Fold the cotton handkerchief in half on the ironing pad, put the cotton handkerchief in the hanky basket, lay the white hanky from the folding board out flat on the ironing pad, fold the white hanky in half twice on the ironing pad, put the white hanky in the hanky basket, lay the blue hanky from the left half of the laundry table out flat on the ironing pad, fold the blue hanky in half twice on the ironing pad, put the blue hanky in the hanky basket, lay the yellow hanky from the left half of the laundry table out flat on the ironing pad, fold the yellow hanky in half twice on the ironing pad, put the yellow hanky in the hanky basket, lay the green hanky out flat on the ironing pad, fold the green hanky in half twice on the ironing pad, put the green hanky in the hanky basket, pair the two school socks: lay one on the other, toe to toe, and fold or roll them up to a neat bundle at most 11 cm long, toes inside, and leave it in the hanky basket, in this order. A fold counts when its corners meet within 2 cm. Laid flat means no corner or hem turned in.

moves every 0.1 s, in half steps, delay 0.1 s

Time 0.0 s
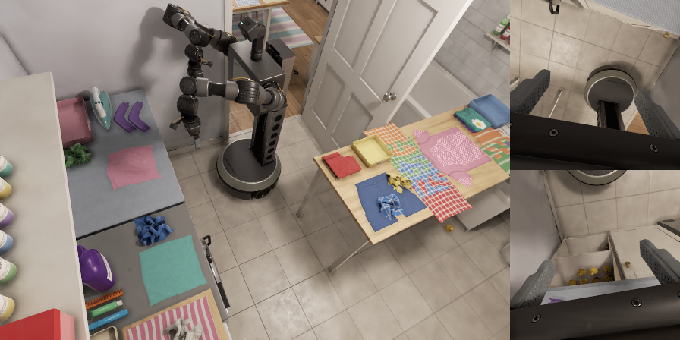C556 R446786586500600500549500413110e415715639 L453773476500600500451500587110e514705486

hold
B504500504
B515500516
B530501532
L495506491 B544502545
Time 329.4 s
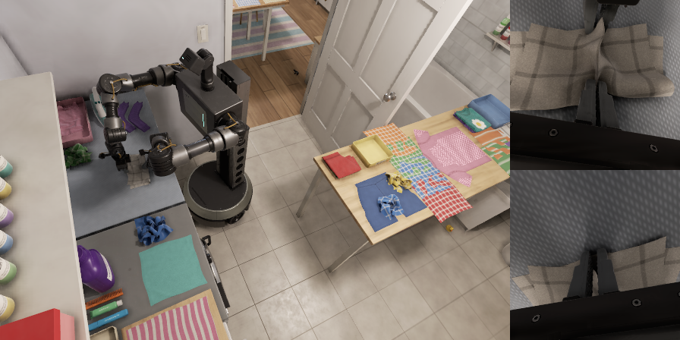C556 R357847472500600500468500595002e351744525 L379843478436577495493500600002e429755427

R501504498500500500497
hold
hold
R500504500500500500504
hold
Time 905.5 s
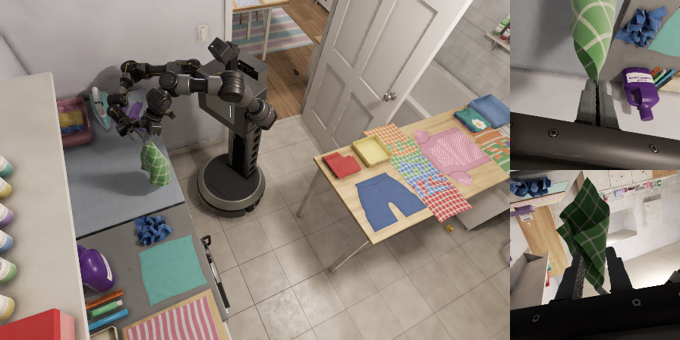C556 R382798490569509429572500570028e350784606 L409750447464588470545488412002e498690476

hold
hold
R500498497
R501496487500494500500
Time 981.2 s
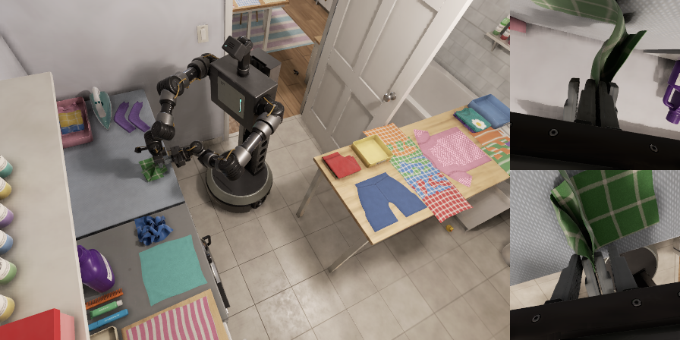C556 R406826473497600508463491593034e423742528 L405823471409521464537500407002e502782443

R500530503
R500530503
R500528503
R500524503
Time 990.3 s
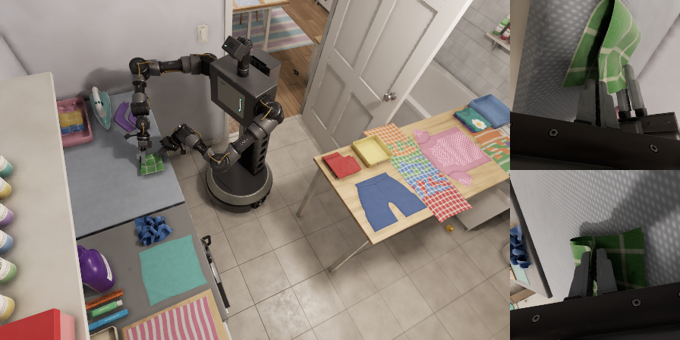C556 R379840482498572431474566570006e370764587 L395839496428560465452421462002e487810469

R497516508494500497500 L497520508489512483500
R498514507494500497500 L497514506492510486500
R499510504496500499510 L499510504496506490500
R501502499
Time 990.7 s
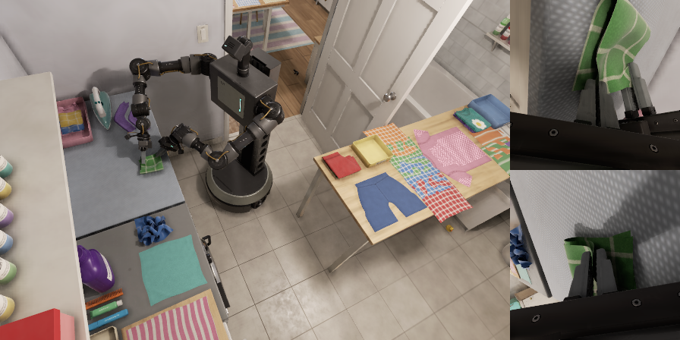C556 R378843484499570428475569568006e369768590 L395843497432565466442424470002e484810473

R503496494
R503494497
R500496503
hold
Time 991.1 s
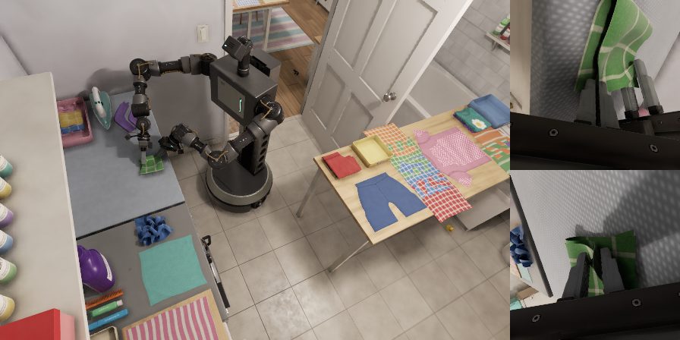C556 R378842483499570428475569567016e369768589 L395843497433566466441425470002e484810473

hold
hold
hold
hold
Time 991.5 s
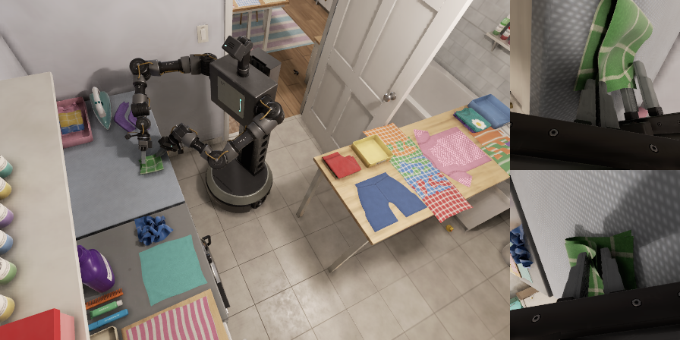C556 R378842484499570428475569567016e369768590 L395843498433566466442425470002e484810473

hold
L501500499
hold
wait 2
R497500506
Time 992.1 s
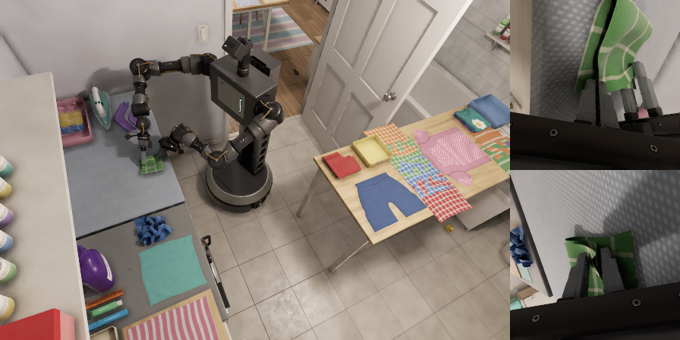C556 R378842484499570428475569568016e369768590 L395843497432566466442425470002e484810473

R494500511
R491500517
R490498518
R487498518
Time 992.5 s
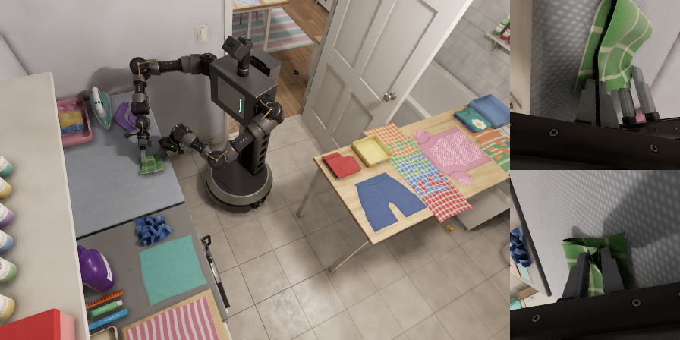C556 R377842486499570428475569568016e368768592 L395843497433566466442425470002e484810473

R486500520
R483500520
R481498518
R479498515
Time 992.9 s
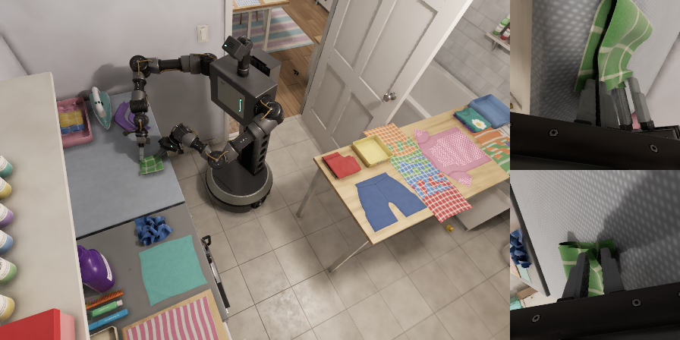C556 R373842491499570428475569567016e367768597 L395843497433566466442425470002e484810473

R477498514
R476496512
R474496511e497490511
R477496508
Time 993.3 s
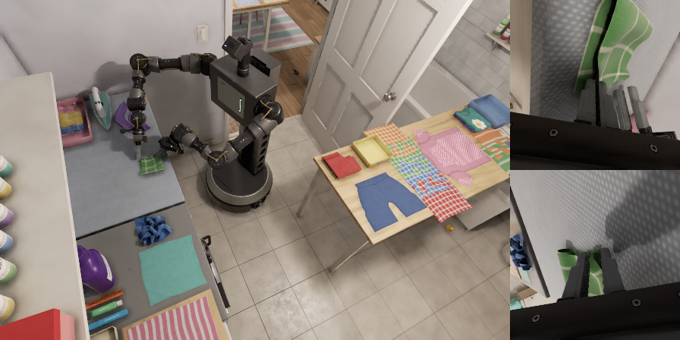C556 R369841493499570428475569567016e367767600 L395843497433566466442425470002e484810473

R480496505
R487496504
hold
hold
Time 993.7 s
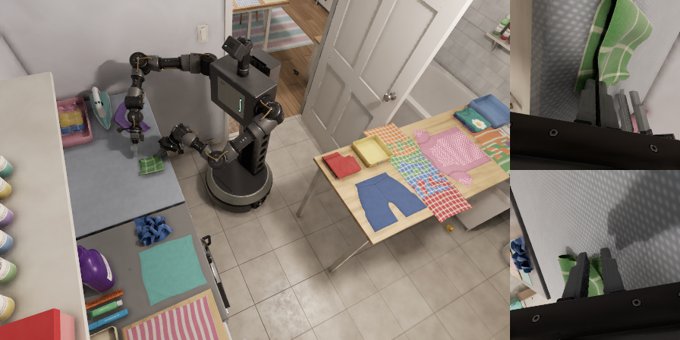C556 R365841494499570428475569568016e367766601 L395843497433566466442425470002e484810473

hold
hold
hold
R501500499
hold
R501500499
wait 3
R507496496504498499500
R511494492510496499495
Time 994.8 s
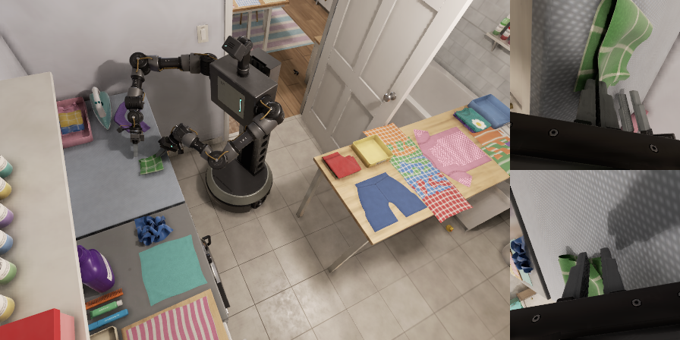C556 R366841494499570428475569568016e367766600 L395843497433566466442425470002e484810473

R516488485518494499500
R520488483524492499500
R521490482525492498500
R521494485525492498500
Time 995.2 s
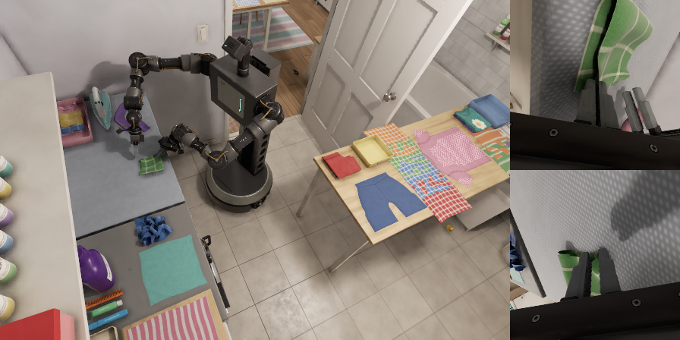C556 R369839491503579438472560575011e369759590 L395843497433566466442425470002e484810473

R520496486525492498500
R519498488525494498497
R517498486527494499497
R517500486527494499504
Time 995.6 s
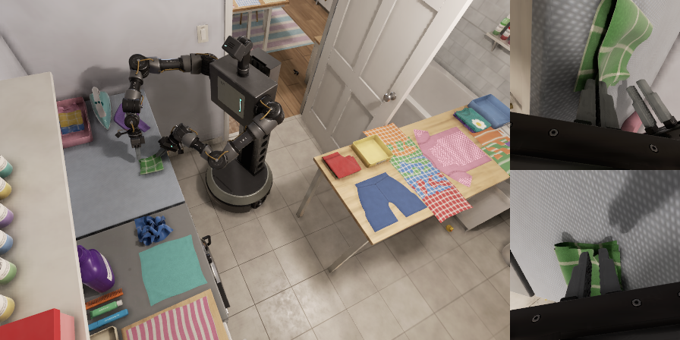C556 R373838488508588453469547583011e374754577 L395843497433566466442425470002e484810473

R516502487524496499506
R511508492521498499500
R507506496517498500500
R504506496511498500500
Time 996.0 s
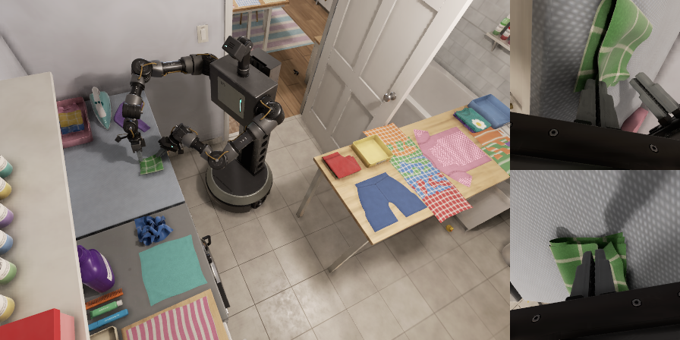C556 R376839486510594467467534588003e379752567 L395843497433566466442425470002e484810473

R501510499510498502500
R500514503508500503500
R500516503508500503500
R497514506510500504500
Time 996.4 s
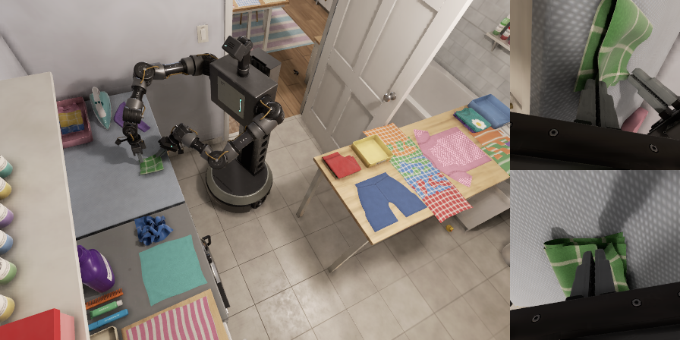C556 R376841486510596475466527590003e382752561 L395843497433566466442425470002e484810473

R498514507511500506500
R498512507513500504500
R498512507514500506500
R497512506514500506500
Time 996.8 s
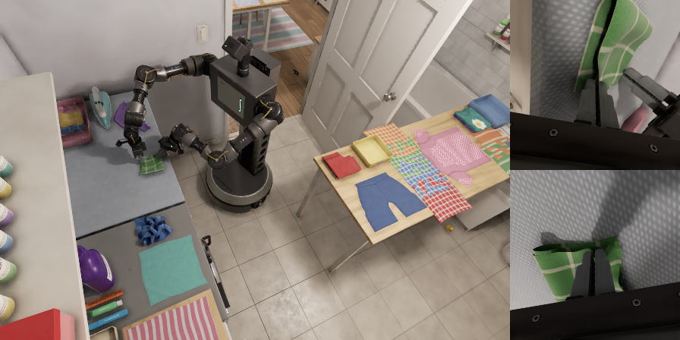C556 R375844487506598484465518592003e387753555 L395843497433566466442425470002e484810473

R499510504513500504500
R500508503510500504500
R499504501507500504500
R500504503506500503500
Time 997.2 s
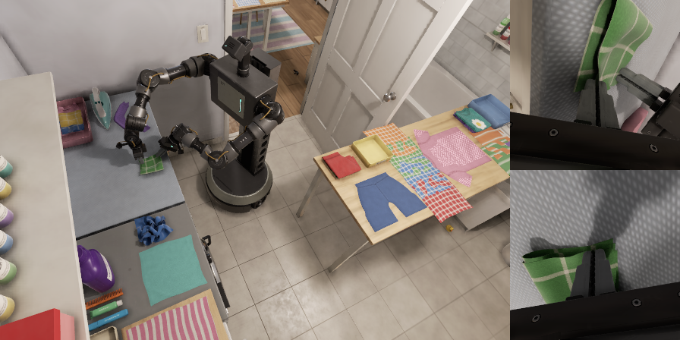C556 R375846488503600491465510593003e390754551 L395843497433566466442425470002e484810473

hold
hold
hold
L497494500499500499514
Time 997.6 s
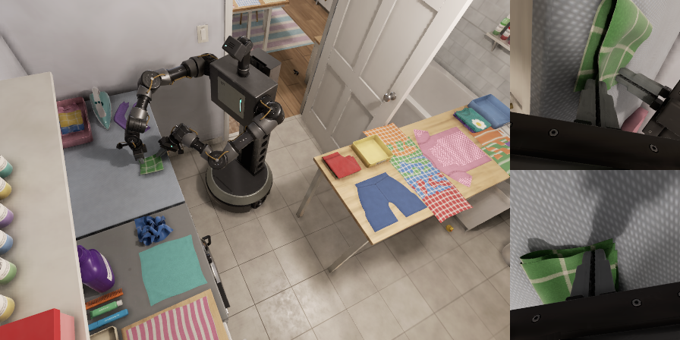C556 R375846488502600493465507593003e392754549 L395843497432566466442425470002e484810473

L496492499499500499510
L500494503500500500500
L507498510
L514498517e503526520
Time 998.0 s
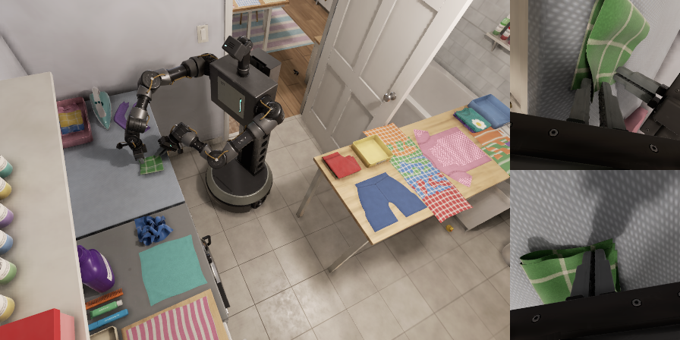C556 R375846488502600493465507593003e392754549 L395842498433566466441425471012e483810474

L515500521e504538530
L517498523e506550541
R500500500 L515496521e509558552
R499490501 L511486509501496504500e512546538
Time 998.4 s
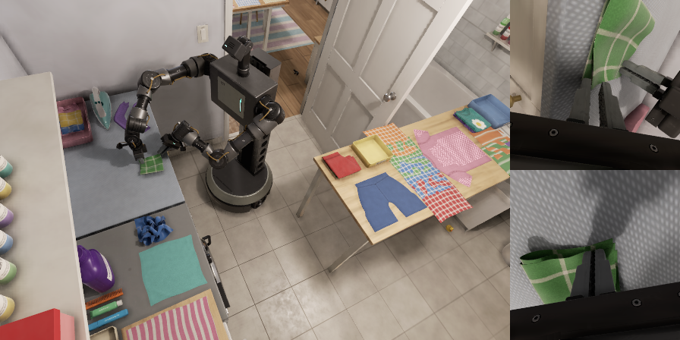C556 R375846488502600494465507593003e392754549 L398841502433566466441425471012e485820482

R499476504 L506474497505494511503e514528514
R494462517494506500500 L506460486508490517500e516516493
R491460531489514500506 L506454480510488521500e523512483
R485460542484518498500 L506452475512488521500e523506469
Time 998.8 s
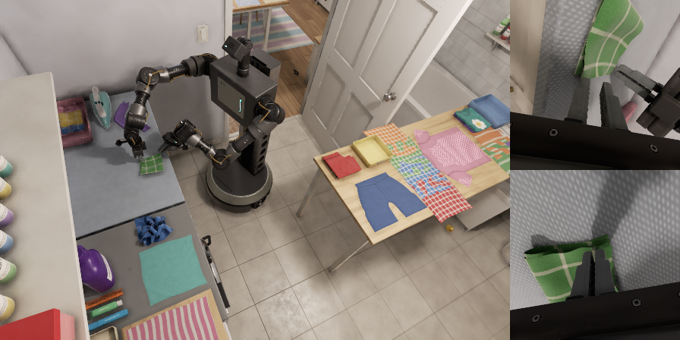C556 R374841490502600491467509594003e390750552 L400835501429561466449422464015e487824484

R484468549482520498509 L505456468514488520504e523500458
R484468549482520498500 L505464459512490519500e525486445
R487472549482522498504 L503468455514492517500
R492476547482524498500 L505468453515492519500
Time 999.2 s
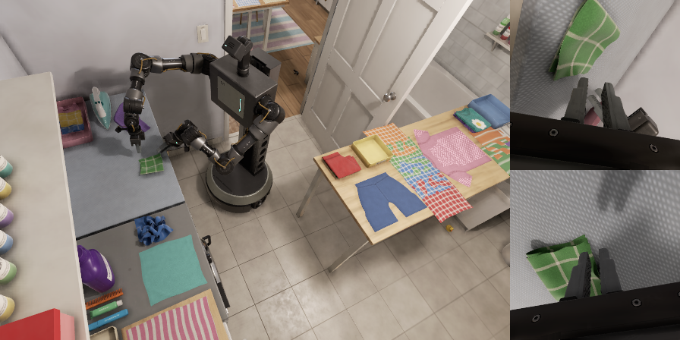C556 R371834500500598478481521596016e378745571 L400827494424554465464419453019e492824477

R499482548480524497503 L505468453515492519500
R509490544479524498500 L506472455515492516500
R515496538477526500500 L505470453515492516500
R519500534479524498500 L505472459514494514500
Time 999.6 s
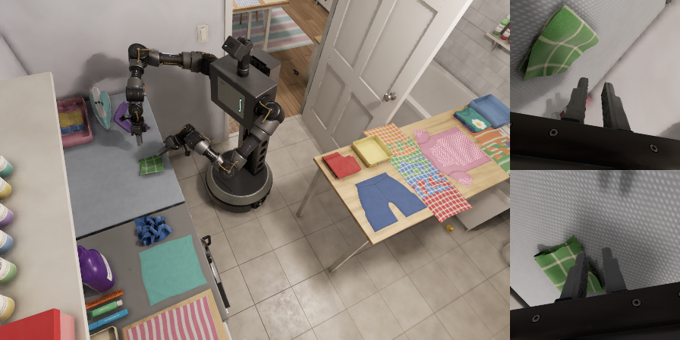C556 R372831509496593465498535593019e371746590 L401821484419549467476422442019e498818464

R518500530482520498505 L505476459511494514507
R512500524487516498500 L505482470510496510500
R508500514490510498500 L503486480507496507500
R504500507496506499500 L502494490
